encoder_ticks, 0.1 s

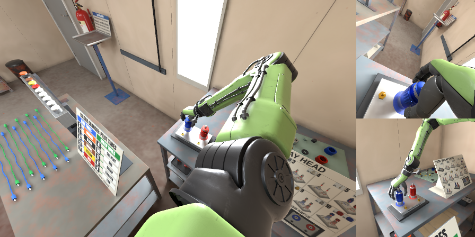R joints -55 93 98 -16 101, 369 -506 936, -1 -2 -100, 98 -20 -1, 57, tips 15 11 124, 23 82 126, 6 82 125, -10 40 66. Torso joints 836. Base. Head -52 50. Camera 98 -61 1587, 39 -51 -77, -79 -61 0
1426,3106,3168,1865,3202,57,15,11,124,23,82,126,6,82,125,-10,40,66,836,0,0,2048,1456,2617

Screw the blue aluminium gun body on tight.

1437,3092,3121,1981,3132,57,14,10,124,23,82,126,6,83,125,-10,40,66,836,0,0,2048,1456,2617
